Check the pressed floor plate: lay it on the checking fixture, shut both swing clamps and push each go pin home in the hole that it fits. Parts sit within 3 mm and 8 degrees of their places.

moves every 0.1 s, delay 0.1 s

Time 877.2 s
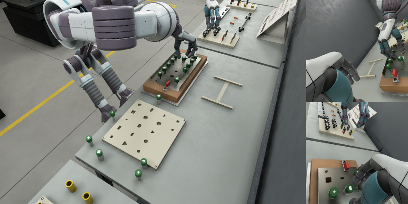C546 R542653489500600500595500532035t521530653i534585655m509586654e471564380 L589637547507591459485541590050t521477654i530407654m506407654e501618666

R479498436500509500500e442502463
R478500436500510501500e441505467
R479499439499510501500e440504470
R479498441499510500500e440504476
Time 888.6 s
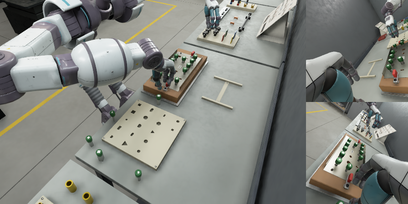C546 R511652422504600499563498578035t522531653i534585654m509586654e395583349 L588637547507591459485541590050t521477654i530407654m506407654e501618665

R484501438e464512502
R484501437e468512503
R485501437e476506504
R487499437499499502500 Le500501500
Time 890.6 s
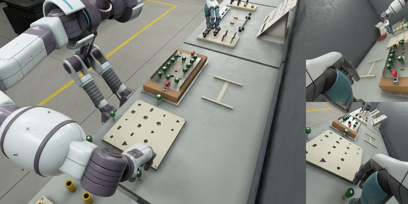C546 R487661323500600500562500578035t522531653i534585654m509586654e376595350 L588637547507591459485541590050t521477654i530407654m506407654e501618666

R499503502
R499506504t500501500i500499500m500499500e498497500
R499510504t500504500i500496500m500496500
R499511503
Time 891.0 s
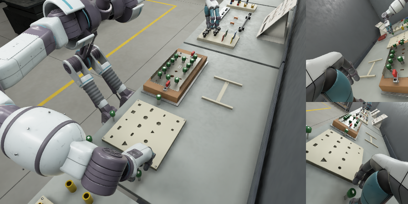C546 R486663324500600500562500578034t522531653i534585654m509585654e376595350 L588637547507591460485541590050t521477654i530407654m506407654e502618665

R498512502t500504500i500496500m500496500
R499511500t500503500i500496500m500496500
R500508499t500503500i500496500m500496500
R500506500t500503500i500496500m500496500
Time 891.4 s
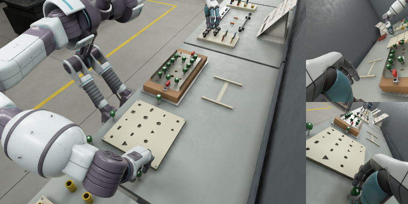C546 R486668324500600500562500578024t522536653i534580654m509580654e375596350 L588637547507591459485541590050t521477654i530407654m506407654e502618665

Rt499503500i500496500m500496500
R500502501t499504500i500496500m500496500
Rt500501500i500496500m500496500
Rt500502500i500499500m500499500
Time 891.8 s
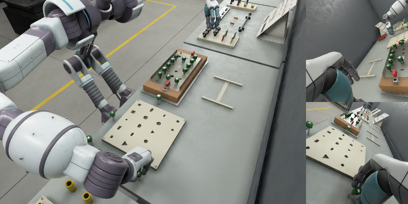C546 R486669325500600500562500578017t521538653i534575655m509576654e375597350 L588637547507591459485541590050t521477654i530407654m506407654e502618665

Rt501509498i499497499m500497499
Rt502516495i499495498m499495497
Rt502517495i498493498m499494497
R500496500t501517495i498491497m499492497
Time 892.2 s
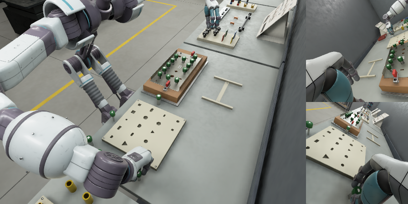C546 R486669325500600500562500578014t522540653i534575655m509575654e375597350 L588637547507591459485541590050t521477654i530407654m506407654e502618665

R500489501i498490497m500491497
R500478504500499500500
R501469508500498500500
R506463520500495500500e499488500
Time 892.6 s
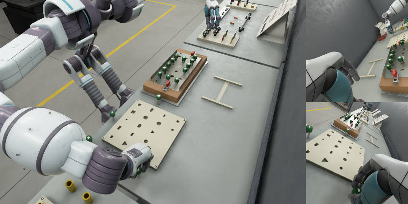C546 R486663326500600500561500579014t522541653i533575655m509575654e375596351 L588637547507591459485541590050t521477654i530407654m506407654e502618665

R511464533500493500500e503485501
R516470543500491500500
R520477547501490501500
R521482551501489501500
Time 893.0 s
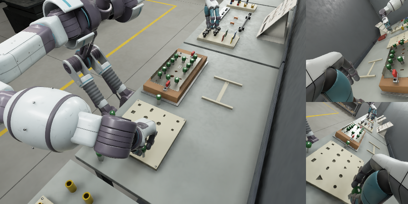C546 R491649341501600499552500585014t522541653i533575655m509575654e375591351 L588637547507591459485541590050t521477654i530407654m506407654e501618665

R520487553501488500500e519491498
R520490556501488500500e521491498
R521492557501488500500e526491498
R522495557501487500500e529494498
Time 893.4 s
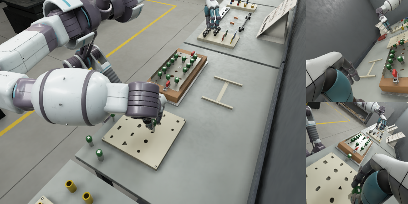C546 R500643364500600499536501593014t522541653i533574655m509575654e383588350 L588637547507591460485541590050t521477654i530407654m506407654e502618665

R523497557502487499500e534493499
R524499557502488500500
R525498558501488500500
R523499560501487500500e545493503
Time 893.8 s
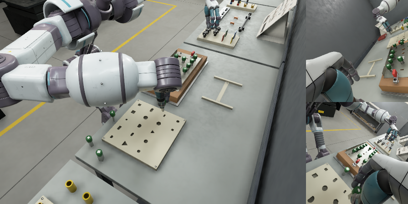C546 R511642389500600500518500598014t522541653i533574654m509575654e398585349 L588637547507591460485541590050t521477654i530407654m506407654e502618665

R521501560501487499500e544492505
R522501559501487499500e547495507
R523502558501487500500e552497510
R524501558501488500500e554498513
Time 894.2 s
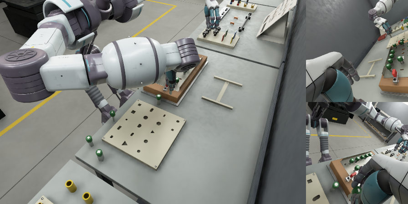C546 R520642416500600501498499600014t522541653i533574654m509575654e418582351 L588637547507591460485541590050t521477654i530407654m506407654e502618665

R523501558501488500500e554499516
R522501557502487500500e553497519
R521502555501488499500e551499521
R518509549501490499500e546503521
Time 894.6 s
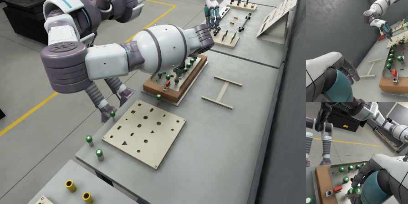C546 R531643441499600502479498598014t522541653i533574654m509575654e442581358 L588637547507591460485541590050t521477654i530407654m506407654e502618665

R513518541501491500500e538509518
R508520526e525510512
R503520513500498499500e511510505
R501515505501499499500e505507502
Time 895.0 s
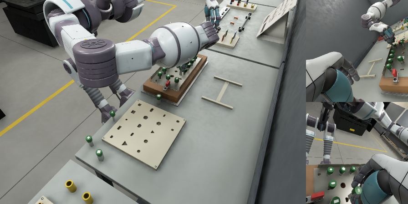C546 R536650456498600502469498595014t522541653i533574654m509575654e459583366 L589637547507591460485541590050t521477654i530407654m506407654e502618666

R500511502e502508500
R501507500t500516495e501505500
R500505500
R500502500
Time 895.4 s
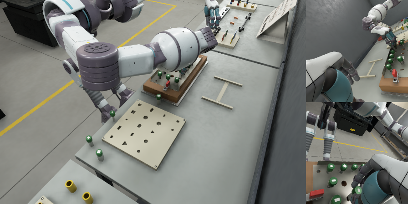C546 R536654457499600502468497595014t522541653i533574654m509575654e461586367 L588637547507591459485541590050t521477654i530407654m506407654e501618665

hold
hold
hold
hold
R501498498500496499500
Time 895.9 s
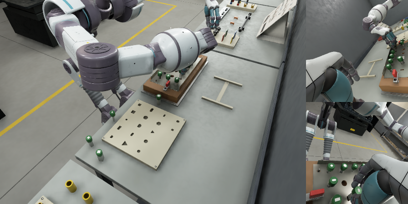C546 R536655457499600503468497595014t522541653i533574654m509575654e461586366 L588637547507591459485541590050t521477654i530407654m506407654e501617666

R501498497501493498500
R500500498501495498500
R500502499500498499500
R500502500
